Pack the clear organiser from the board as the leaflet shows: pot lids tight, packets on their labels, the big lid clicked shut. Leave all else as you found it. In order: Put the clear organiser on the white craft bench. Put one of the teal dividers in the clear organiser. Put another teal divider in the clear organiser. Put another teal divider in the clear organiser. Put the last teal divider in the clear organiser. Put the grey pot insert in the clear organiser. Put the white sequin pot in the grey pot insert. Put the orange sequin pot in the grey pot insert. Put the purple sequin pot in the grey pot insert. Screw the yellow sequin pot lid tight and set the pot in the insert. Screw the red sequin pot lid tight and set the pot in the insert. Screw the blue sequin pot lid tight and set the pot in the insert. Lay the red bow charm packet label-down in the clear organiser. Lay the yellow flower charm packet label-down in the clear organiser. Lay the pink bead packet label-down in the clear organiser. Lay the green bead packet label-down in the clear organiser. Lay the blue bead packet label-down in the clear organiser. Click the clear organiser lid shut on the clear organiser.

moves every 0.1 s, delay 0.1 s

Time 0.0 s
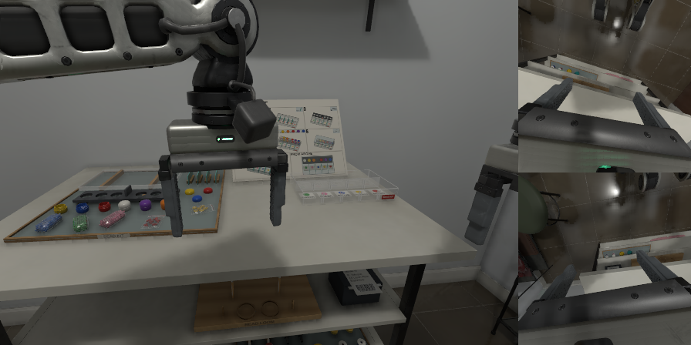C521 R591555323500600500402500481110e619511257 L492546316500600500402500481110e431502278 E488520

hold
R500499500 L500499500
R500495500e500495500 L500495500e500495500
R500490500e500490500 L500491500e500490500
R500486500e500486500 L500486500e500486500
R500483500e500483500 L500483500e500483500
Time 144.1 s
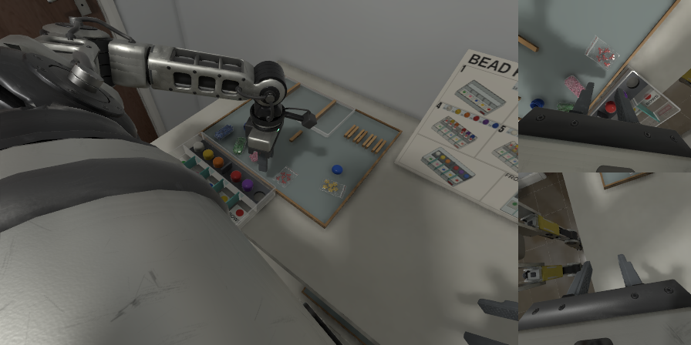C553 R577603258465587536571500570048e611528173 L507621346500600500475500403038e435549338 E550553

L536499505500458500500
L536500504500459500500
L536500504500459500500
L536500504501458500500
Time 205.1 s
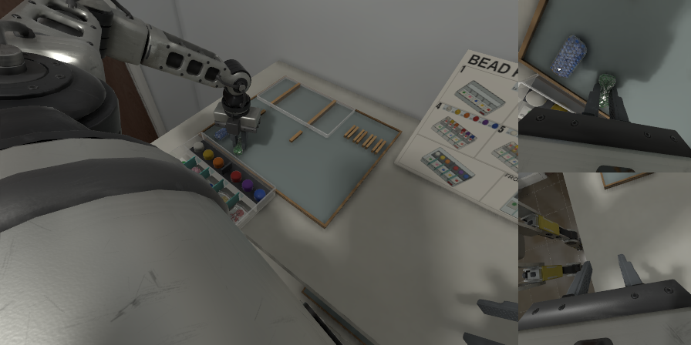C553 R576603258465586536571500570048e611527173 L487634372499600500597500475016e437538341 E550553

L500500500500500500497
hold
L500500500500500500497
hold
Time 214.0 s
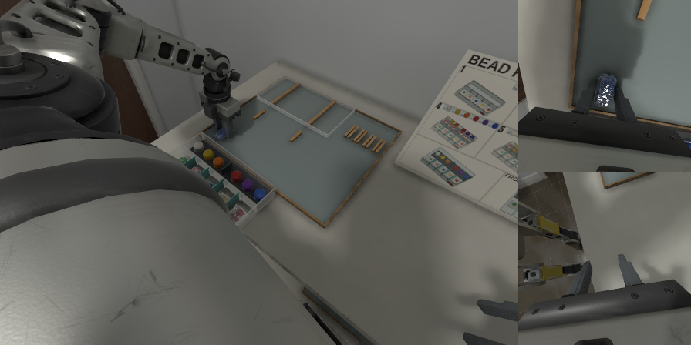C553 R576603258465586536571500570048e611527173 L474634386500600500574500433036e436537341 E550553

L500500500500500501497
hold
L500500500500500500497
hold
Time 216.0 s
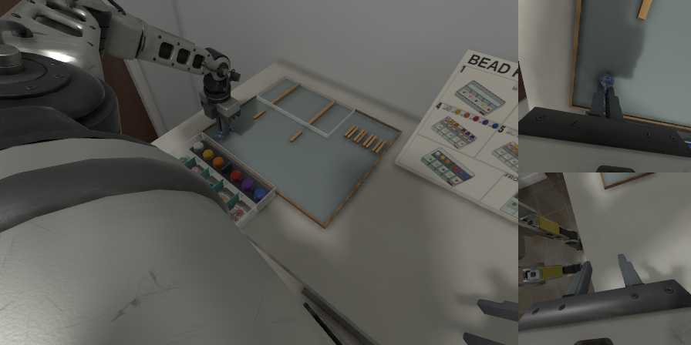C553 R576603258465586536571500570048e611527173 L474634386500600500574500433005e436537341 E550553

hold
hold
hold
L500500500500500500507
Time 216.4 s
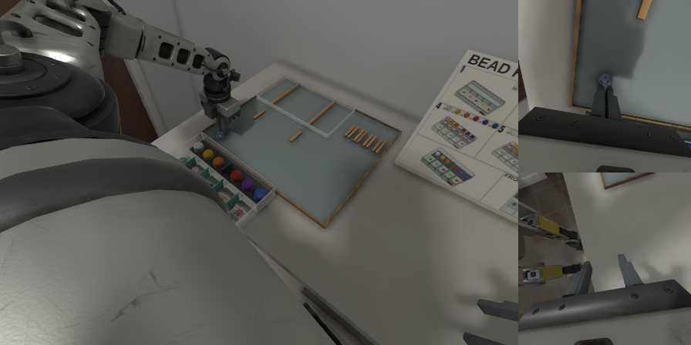C553 R576603258465586536571500570048e611527173 L474634386500600500574500433002e436537341 E550553

hold
L500500500500500500507
L500495500
L500486500
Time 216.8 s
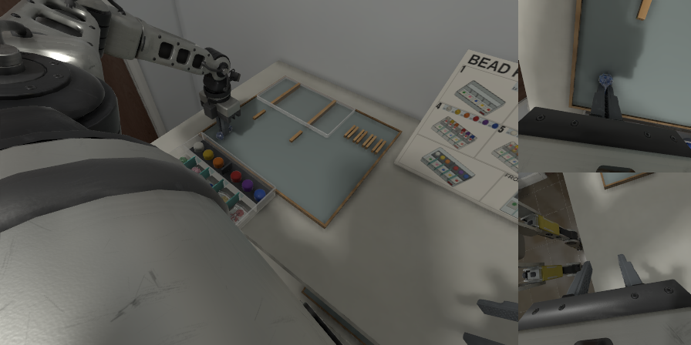C553 R576603258465586536571500570048e611527173 L474634386500600500574500433003e436537341 E550553

L500477496
L498473488
L496476476
L494483463499501500500
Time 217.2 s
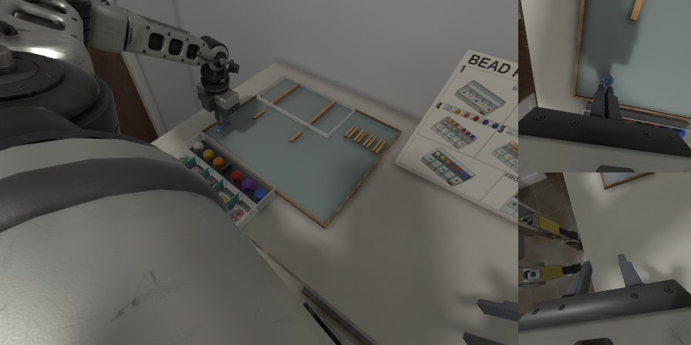C553 R576603258465586536571500570048e611527173 L474625384500600501574501433003e431534338 E550553

L492489454
L491494450
L492498448
L492500448e477494479
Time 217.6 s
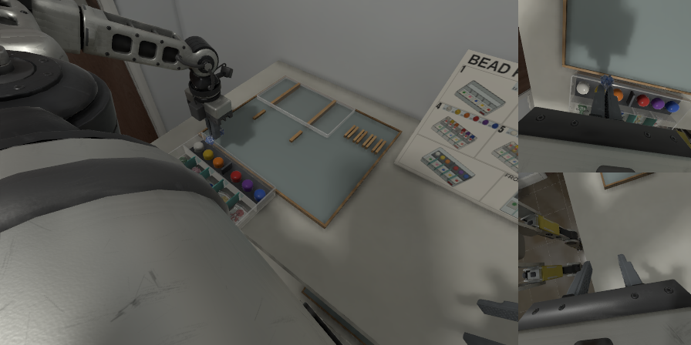C553 R576603258465586536571500570048e611527173 L471620366500600501574501433003e418530330 E550553

L491501450499501500500e480496480
L492502452e483496481
L494504459
L495508470
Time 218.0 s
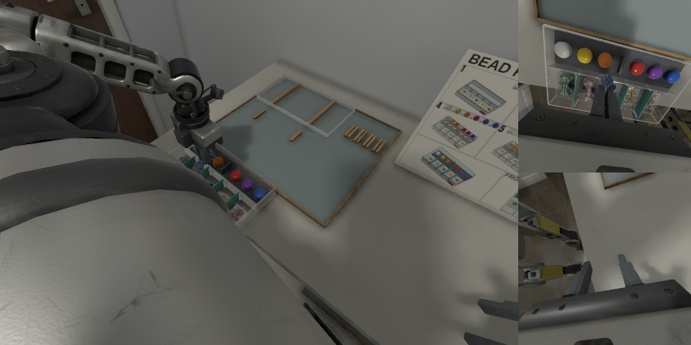C553 R576603258465586536571500570048e611527173 L467619344500600500573500432003e410527321 E550553

L497507482
hold
L499500498
L500500500
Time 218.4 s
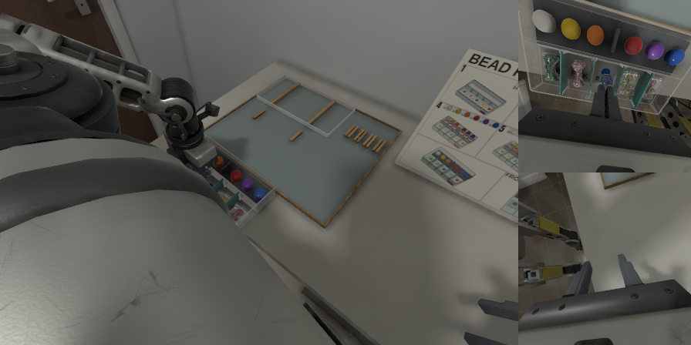C553 R576603258465586536571500570048e611527173 L466622335500600500573500432003e408526319 E550553

hold
hold
hold
hold
hold
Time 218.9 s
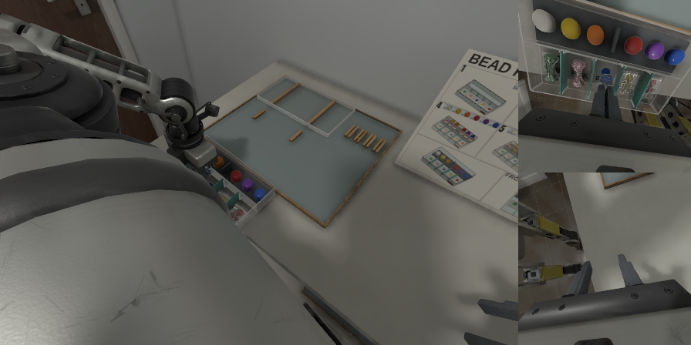C553 R576603258465586536571500570048e611527173 L465622335500600500573500432003e408526319 E550553

hold
hold
L499509501
L499517501500501500500
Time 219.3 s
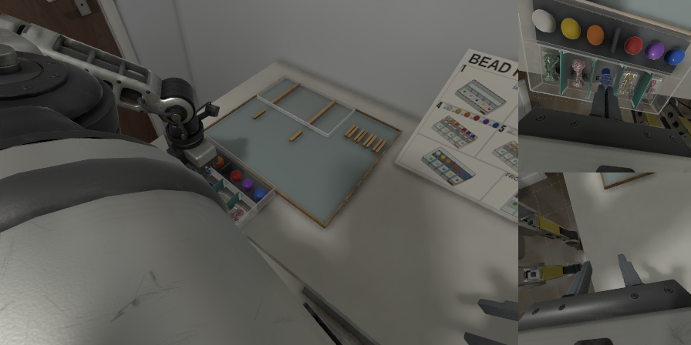C553 R576603258465586536571500570048e611527173 L466622335500600500573500432003e408526319 E550553

L500522500
L500521500
L500517500
L500511500
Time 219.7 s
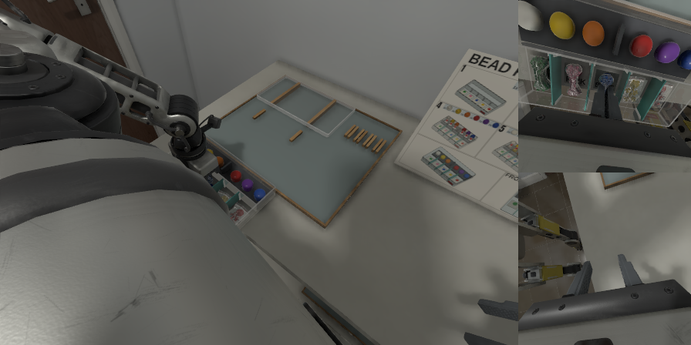C553 R576603258465586536571500570048e611527173 L465631336500600500573500431003e412528324 E550553

L500505500
hold
hold
hold
hold
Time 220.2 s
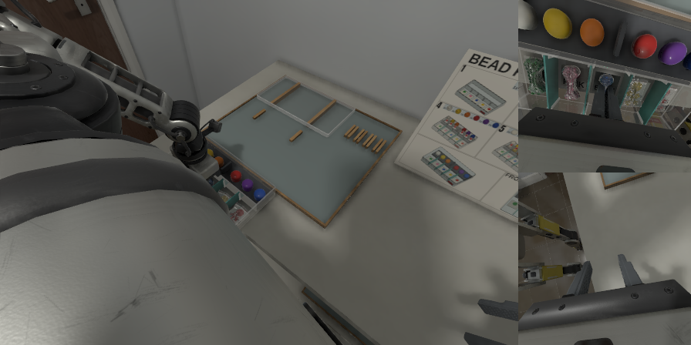C553 R576603258465586536571500570048e611527173 L465633335500600500573500431003e414529326 E550553

hold
hold
hold
hold
hold
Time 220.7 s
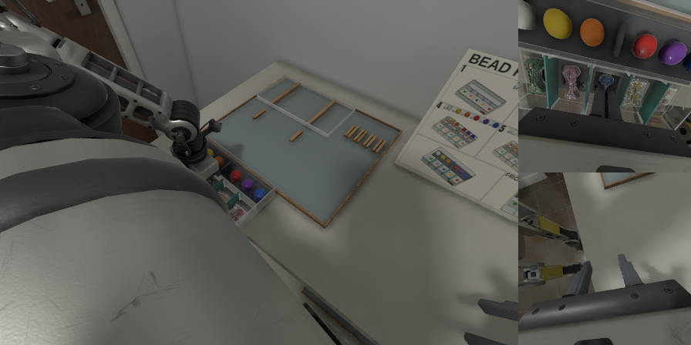C553 R576603258465586536571500570048e611527173 L465633336500600500573500431003e414529326 E550553

hold
hold
hold
hold
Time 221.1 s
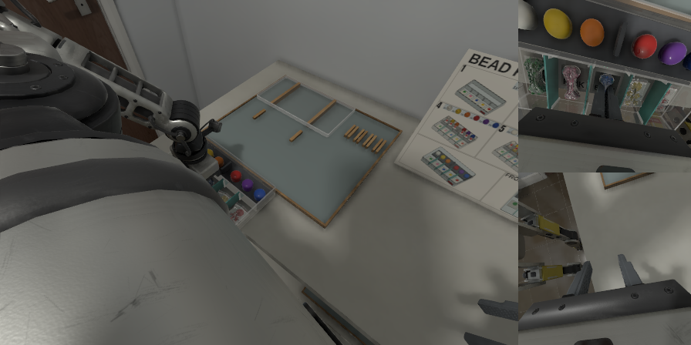C553 R576603258465586536571500570048e611527173 L465633336500600500573500431003e414529326 E550553

hold
hold
hold
hold
hold
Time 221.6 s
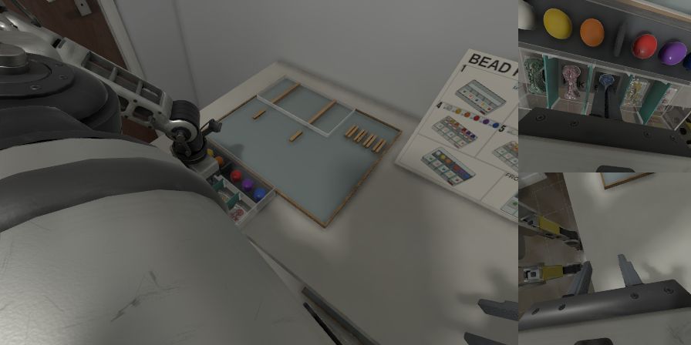C553 R576603258465586536571500570048e611527173 L465633336500600500573500431003e414529326 E550553

hold
hold
hold
hold
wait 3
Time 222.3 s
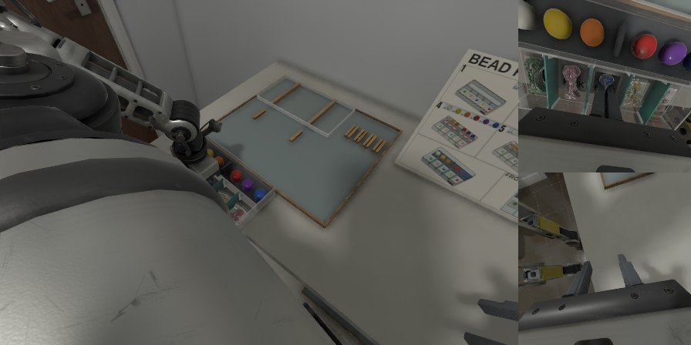C553 R576603258465586536571500570048e611527173 L465633336500600500573500431003e414529326 E550553

hold
hold
hold
hold
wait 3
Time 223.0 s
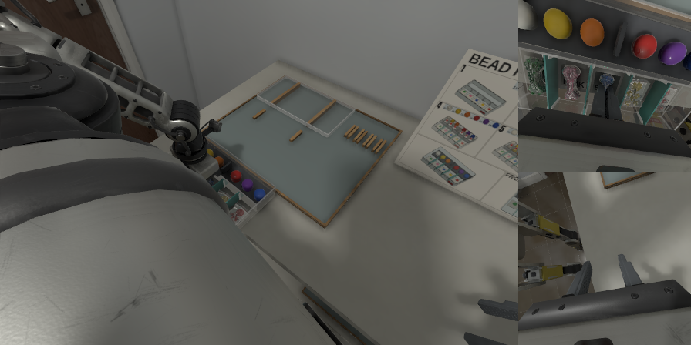C553 R576603258465586536571500570048e611527173 L465633336500600500573500431003e414529326 E550553

hold
hold
hold
hold
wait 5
